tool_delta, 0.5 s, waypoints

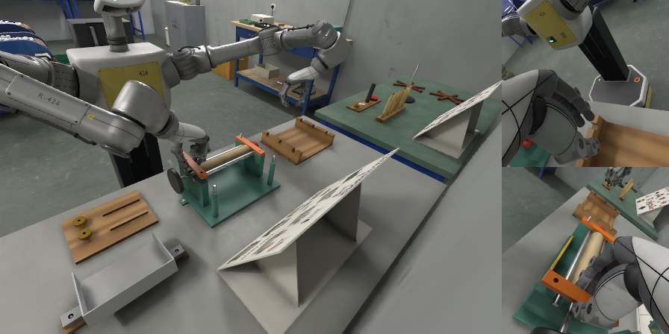R -136 418 536, -1 100 3, 76 -1 65, 15, tips 16 34 134, 25 65 136, 7 66 135, -12 46 60. L 190 374 891, 0 100 0, 100 0 -6, 24, tips 15 -30 134, 25 -71 136, 6 -71 135, -12 -72 131. Base. Camera 554, 4 62 78, 100 -7 0

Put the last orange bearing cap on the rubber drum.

R500499501500500500485t500516495i499491497m500493497r500500500 L500500500500500500501t500500500i500499500m500499500r500500500 B500500500
